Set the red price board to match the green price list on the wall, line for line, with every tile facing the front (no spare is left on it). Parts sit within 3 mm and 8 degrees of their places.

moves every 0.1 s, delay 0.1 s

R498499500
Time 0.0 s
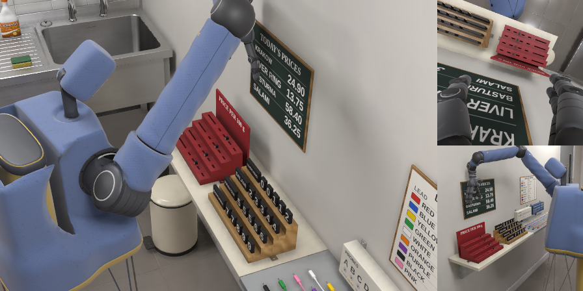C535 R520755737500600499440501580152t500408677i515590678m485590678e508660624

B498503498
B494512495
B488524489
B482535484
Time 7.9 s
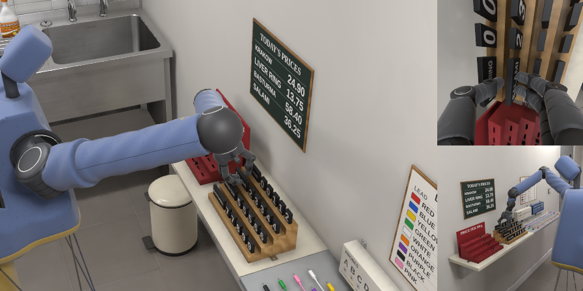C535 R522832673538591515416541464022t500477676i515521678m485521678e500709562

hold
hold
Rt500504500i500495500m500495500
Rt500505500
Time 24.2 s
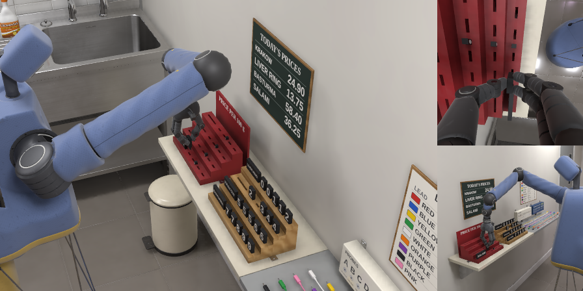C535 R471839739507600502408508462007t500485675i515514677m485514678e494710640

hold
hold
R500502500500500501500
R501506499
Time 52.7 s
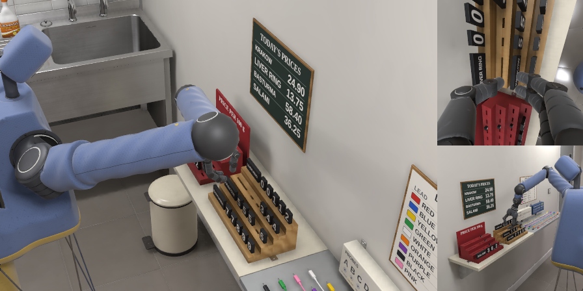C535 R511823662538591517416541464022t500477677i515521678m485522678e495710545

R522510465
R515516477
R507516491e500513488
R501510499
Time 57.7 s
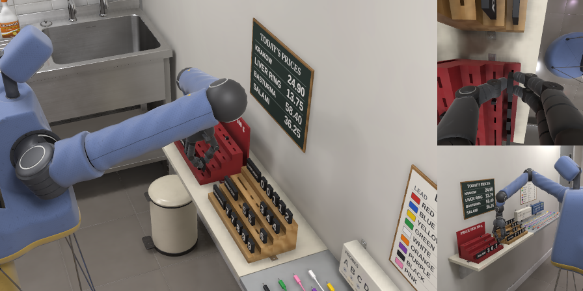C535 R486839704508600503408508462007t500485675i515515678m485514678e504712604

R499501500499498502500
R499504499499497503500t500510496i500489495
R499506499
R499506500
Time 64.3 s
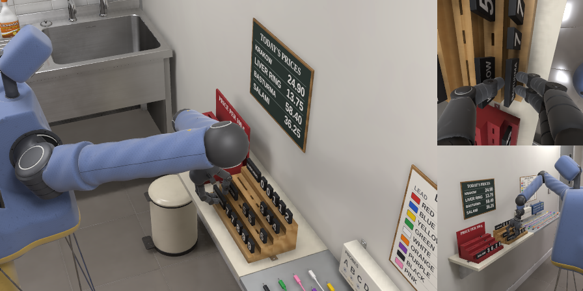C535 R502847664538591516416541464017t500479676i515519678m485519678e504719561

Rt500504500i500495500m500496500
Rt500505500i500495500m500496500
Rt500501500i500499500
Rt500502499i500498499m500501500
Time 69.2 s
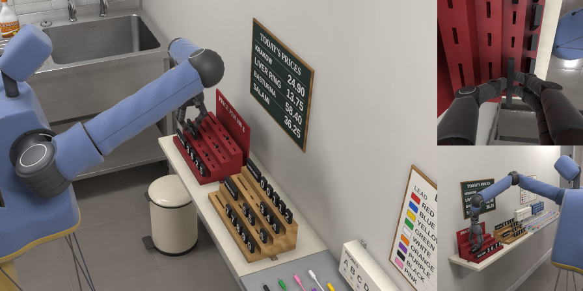C535 R473837761504600502407504462007t500485675i515514678m485514677e489716657

hold
R498501500502500493500t500508497i500490496e496495502
R497503499505500487500t500506498m500491496
R495503499507500483500t500506498i500492497m500492496
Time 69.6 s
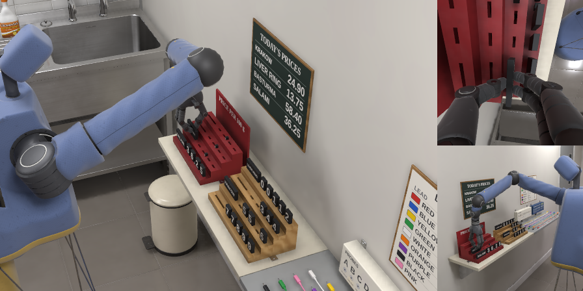C535 R473838761512599505408513462008t500484676i515514678m485514677e487713658

R496502499507500483500t500506498m500493497
R496504499507500483500i500493498m500494498
R496505500507500484500t500506498i500494498
R497503500504500489500
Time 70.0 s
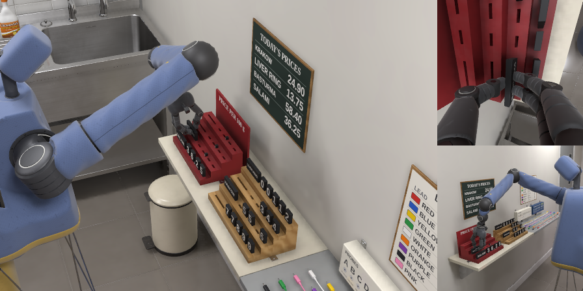C535 R472840761535592515414538465009t500482677i515514677m485514677e484710661

Rm500495498
Ri500495499
hold
Rt500505498i500496499m500497499
Rt500502500i500499500m500499500
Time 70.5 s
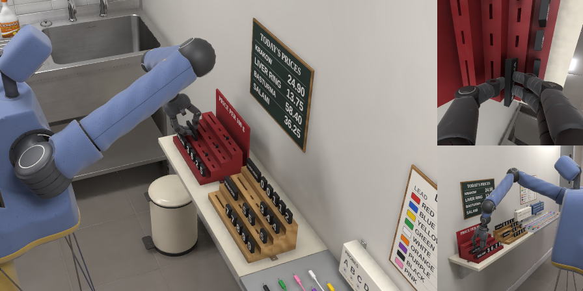C535 R472840761538591516416542465009t500482677i515513677m485514676e482709662

Rt500499500i500501500m500501500
Rt500497500i500502500m500502500
Rt500496500i500503500m500503500
Rt500494500i500503500m500504500
Rt500493501i500503500
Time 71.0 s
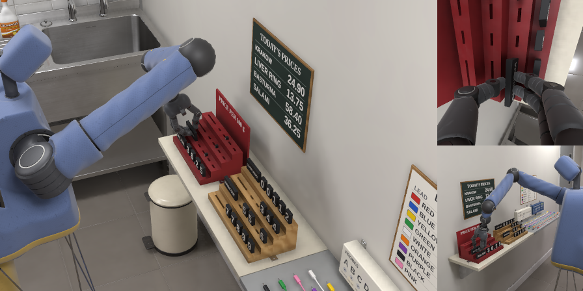C535 R472840761538591516416542465013t500482676i515518678m485518677e482709662

Rt500492501
R500498501t500492502m500499500
R500492501t500491502i500501500m500499500e499495498
R498483499t500499500i500501500m500500501e498490495
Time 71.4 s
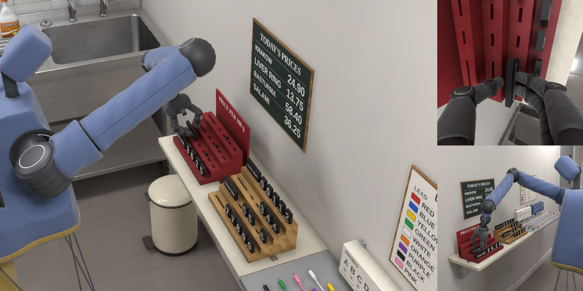C535 R473839761539591516416542465022t500474677i515519678m485519677e482708662

R497470496t500502500i500502500m500502501e498483489
R499462491t500503499e499478482
R507464476m500502501e506478469
R514473461e514483457
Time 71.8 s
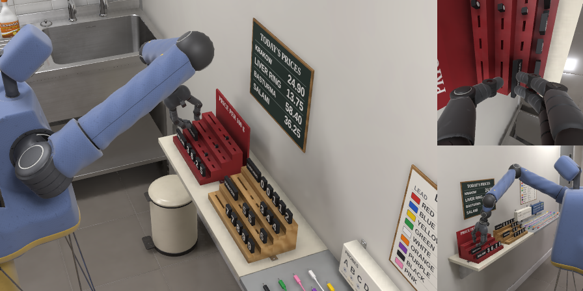C535 R473826756539591516416542466022t500476676i515521678m485520678e482699654

R519485451t500501500e519490450
R521493448m500501500e520495449
R521498448e520498448
R520499449e518499448
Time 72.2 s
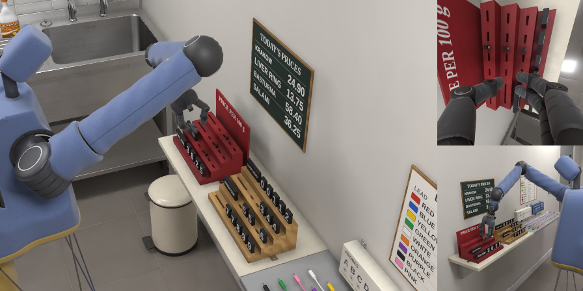C535 R483822735539591517416542466022t500477676i515521678m485521678e490695632

R520499449e516501446
R520498448e514502444
R521498448e513503442
R521498448e511504442
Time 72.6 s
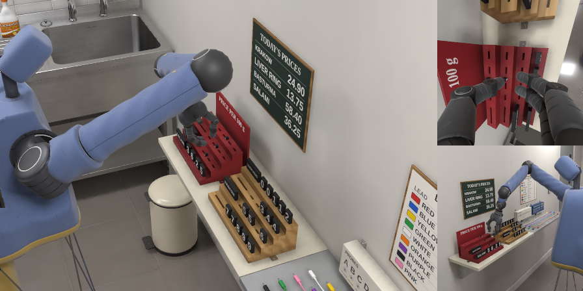C535 R492821713539591517416542466022t500477676i515521678m485522678e495695608

R521499448499500500500e508506441
R520499448e506508439
R520499448e503510438
R520498448e501511437
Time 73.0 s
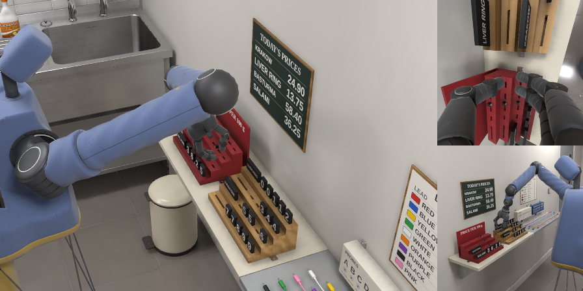C535 R501821690538591517416542465022t500477676i515521678m485522678e498697583

R521498448e498513436
R521498448e495515435
R520499449e493519435
R520499449e490520435
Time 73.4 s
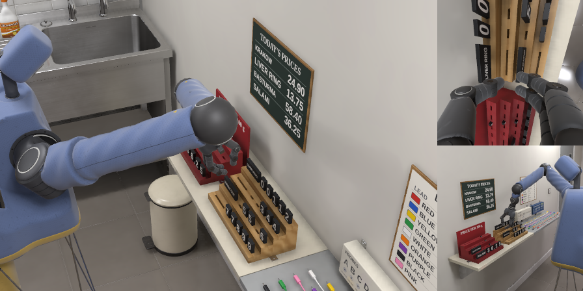C535 R511821668538591517416542465022t500477676i515521678m485522678e495703555

R521498449e487522436
R521500449e484523438
R520507451e484526443
R518513457499500499500
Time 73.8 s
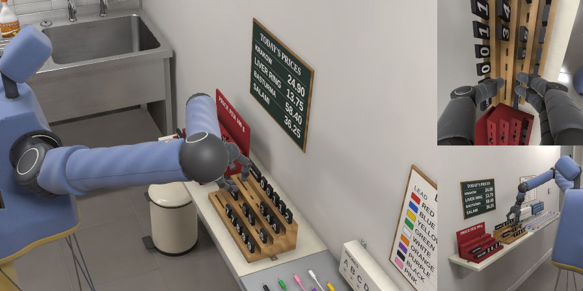C535 R520822646538591517416542465022t500477676i515521678m485522678e489712529

R512518473
R506519488
R502512498
hold
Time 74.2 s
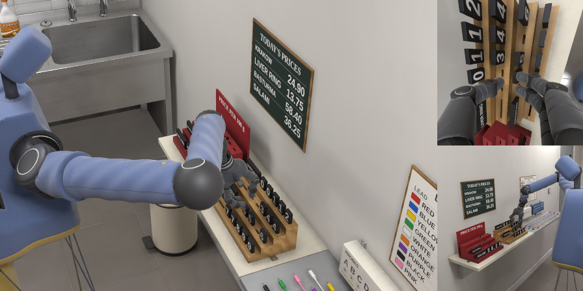C535 R524830639538591516416542465022t500477676i515521678m485522678e488719522

hold
hold
hold
hold
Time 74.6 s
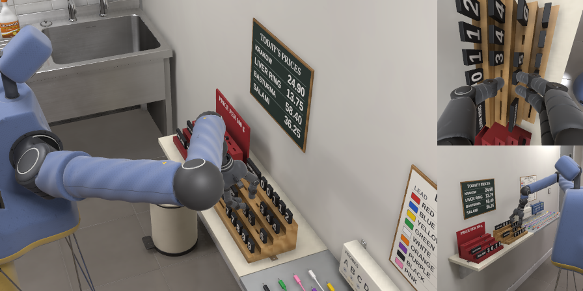C535 R524830639539591516416542465022t500477676i515521678m485522678e488719522

hold
R498498502
hold
hold
hold
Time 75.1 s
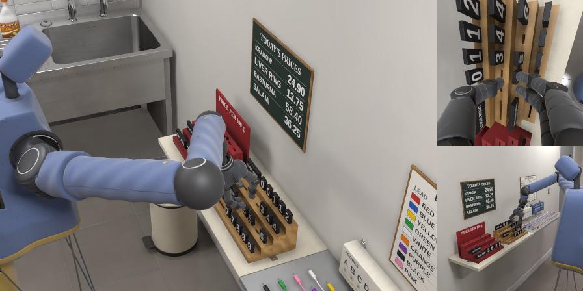C535 R524830639539591516416542465022t500477676i515521678m485522678e488719523

R499504500
R499510500e504517496
R499515500e506524495
R499518500
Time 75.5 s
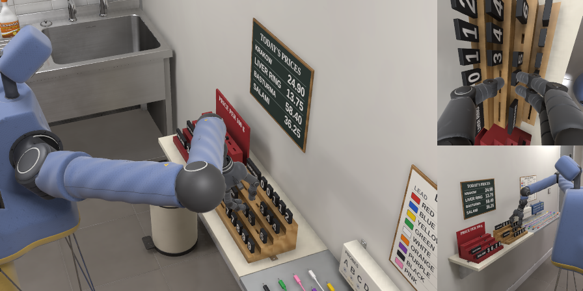C535 R524834639539591516416542465022t500477676i515521678m485522678e490724522

R499516500
R498512500
R498505501
hold
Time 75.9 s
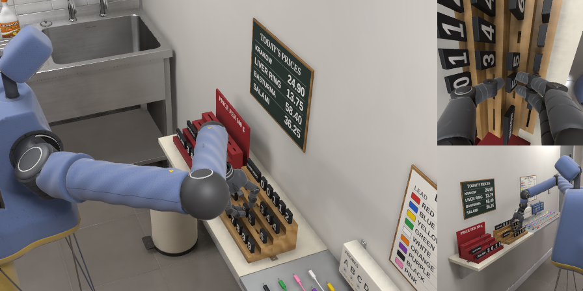C535 R524840639539591516416542465022t500477676i515521678m485522678e491727523

hold
hold
Rt500505500i500496500m500495500
hold
Rt500505500i500496500m500495500
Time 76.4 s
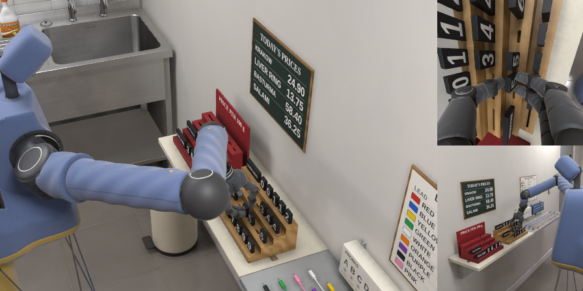C535 R524839639539591516416542465016t500480676i515519678m485519678e491727523

Rt500505500i500496500m500495500
Rt500501500i500496500m500499500
Rt500503499i500499500m500498499
Rt500508496i500496498m500494497
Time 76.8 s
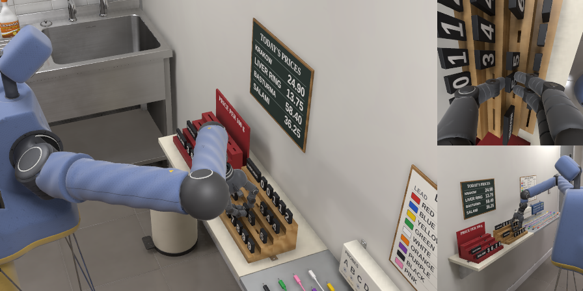C535 R524839639539591516416542465013t500481677i515517678m485517679e491727523

Rt500514494i500492496m500489496
R499496500t500515494i500490496m500489496
R498490500m500489496
R498482500t500512495
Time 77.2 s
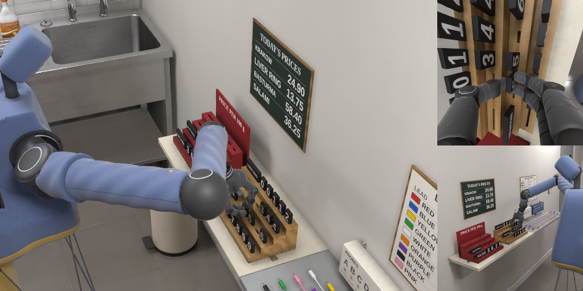C535 R524838639538591516416542465009t500484676i515517678m485516678e491727522

R498475501500500500500i500490496m500488495
R496467505i500489496e494487497
R492459512e495479505
R487461524e501474519
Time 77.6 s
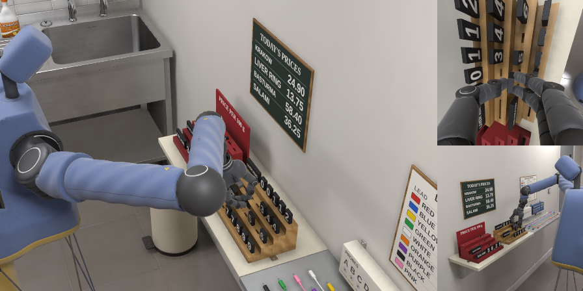C535 R523825641538591516416542465007t500486675i515516677m485515677e489721523

R482473538499500501500e510473537
R480485548499500502500e515474551
R480494551498500503500e516479556
R479497551498500504500e515484557
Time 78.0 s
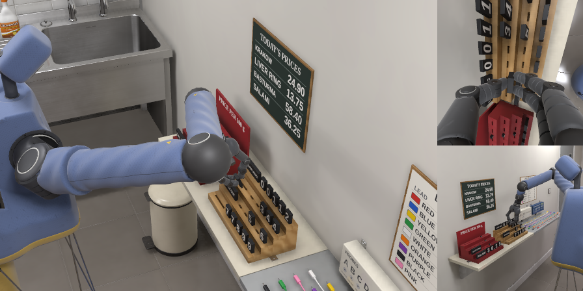C535 R515818659536592515415539464007t500486675i515516677m485515677e494708543

R478498551498500505500e513487556
R479498550498500506500e511489555
R479498551498499506500e509492555
R479498551498499506500e507494554
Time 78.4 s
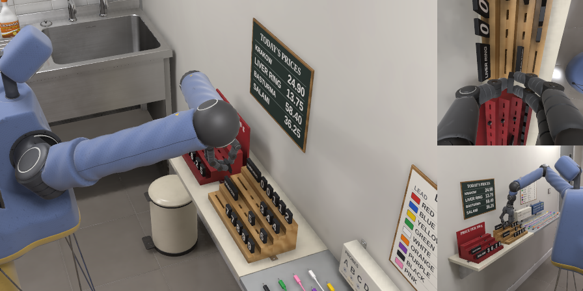C535 R506818680529595511412531463007t500486675i515516677m485515677e498702569

R479499551498500506500e505497554
R479498551498500507500e503499553
R479498551498500507500e502501552
R479498551498500506500e500502552
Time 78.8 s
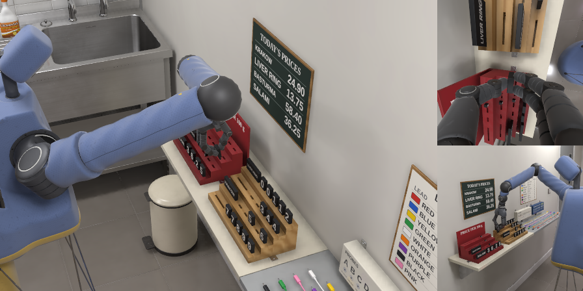C535 R498818701519598507410521462007t500486675i515516677m485515677e499700593

R479499551498500506500e498503552
R479498551498500505500
R479499551499500505500
R479501550499500504500
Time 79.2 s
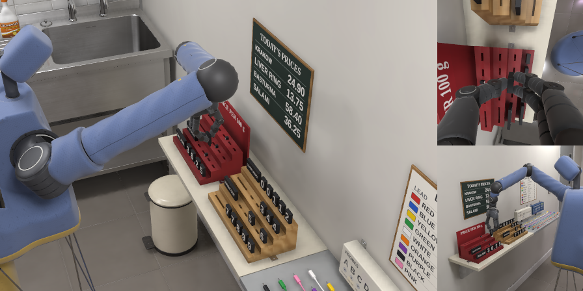C535 R489818723511599504408512462007t500486675i515516677m485515677e497701616

R479505549499500503500e492509550
R482515543499500502500e493512545
R486525532e498519535
R492528518501500500500e503521521
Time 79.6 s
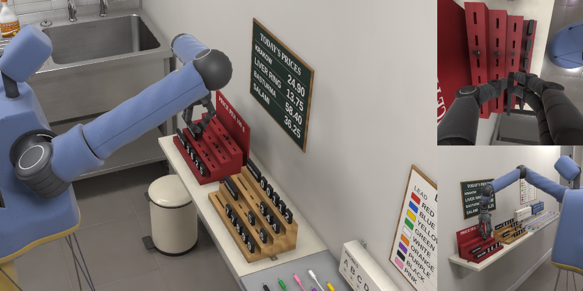C535 R482825741508600502408508462007t500486675i515516677m485515677e494706636

R497523507e505517509
R499514501
hold
hold
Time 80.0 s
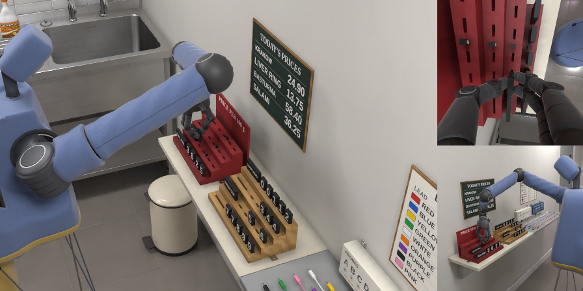C535 R481832742508600503408508462007t500486675i515516677m485515677e495710638

hold
Rt500509497i500489496m500488496
hold
R499499499
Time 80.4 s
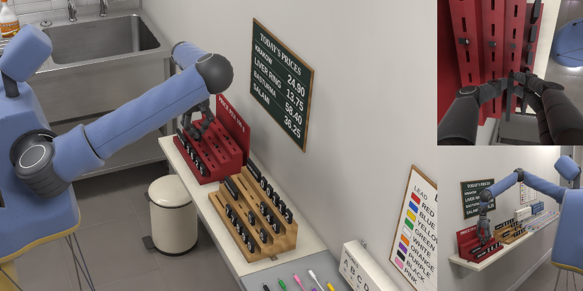C535 R481832743508600503408508462007t500485675i515515677m485515678e495710638

hold
hold
hold
R499502501500499500500
R500506502499498501500
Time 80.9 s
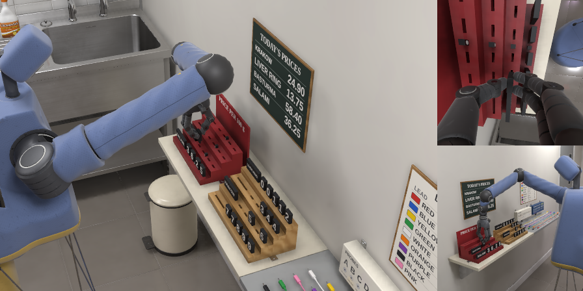C535 R481832742508600503408508461007t500485676i515515677m485514678e496710638

R500507501499498501500
R499506501
R499505500
R498505500
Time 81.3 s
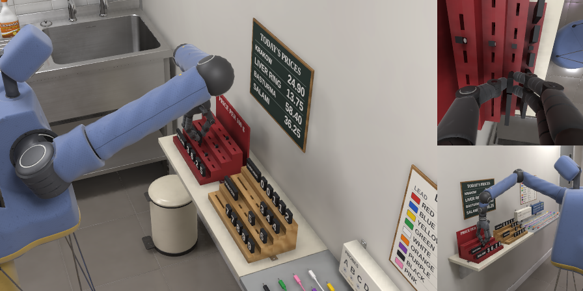C535 R481835743507600502409507459007t500485676i515515677m485514678e496712639

R499505500
R499505501
R499503501
hold
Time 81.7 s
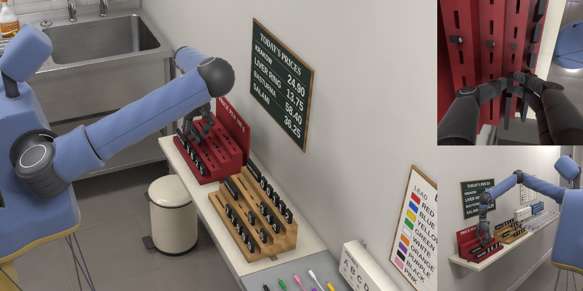C535 R481837743507600502409507459007t500485676i515515677m485514678e497714639

hold
hold
R498500500503500494500t500508497i500491496m500491496
R497502500505500487500t500507498i500492497m500492497
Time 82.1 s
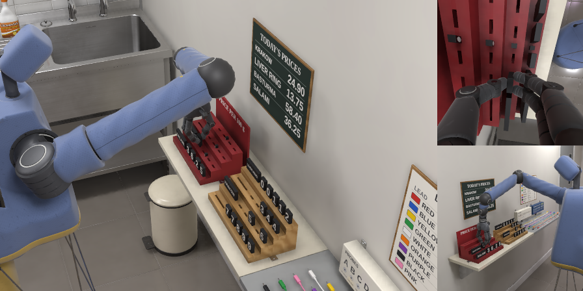C535 R482838743510599504409510460007t500485676i515515677m485514678e497714639

R495503499506500484500t500506498i500493497m500493497
R495504499506500484500e493492509
R496505499506500485500t500506498i500494498m500494498e492493511
R497504500506500486500
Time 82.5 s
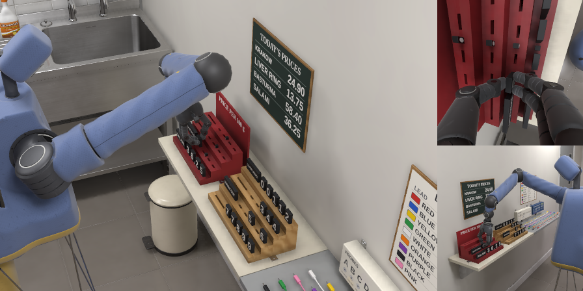C535 R480840742531594513414533461008t500483677i515515677m485514677e493710643

R498502500504500491500i500495498
Rm500495498
R500501501500500499500
hold
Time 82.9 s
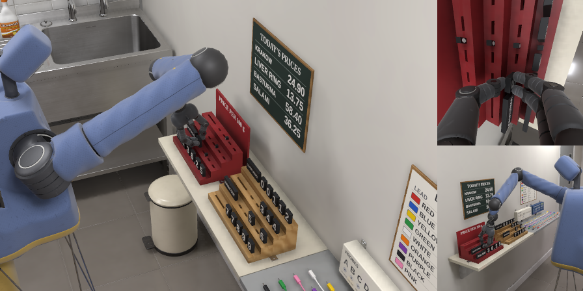C535 R480840742538591516417541463009t500483677i515515676m485514677e492709645

Rt500505498i500497499m500496499
Rt500502499i500499500m500499500
Rt500499500i500501500m500501500
Rt500498500i500502500m500502500
Rt500496500i500503500m500503500
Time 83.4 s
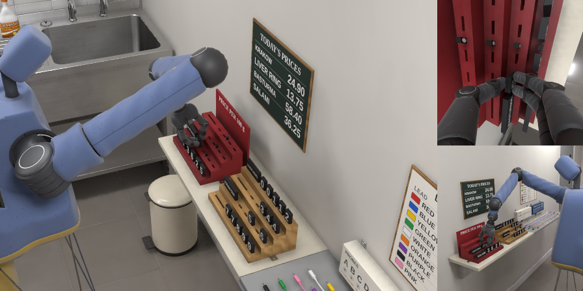C535 R480840742538591516417542463011t500483677i515516677m485516677e492709645

Rt500494500i500504500m500504500
R500500500
Rt500493502
R500498500t500492502i500499500
